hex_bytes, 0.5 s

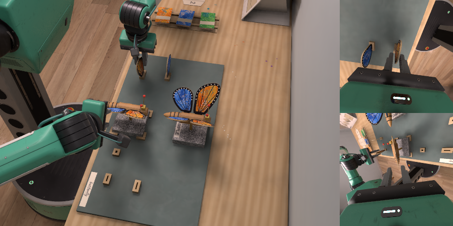R -180 794 586, 12 70 70, -16 71 -69, 26. L -113 928 925, 1 100 6, -98 0 19, 18. Camera 1015, -1 80 60, 100 1 0

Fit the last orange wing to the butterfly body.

800800800800800800C307FD7FA8ED800800800D4F
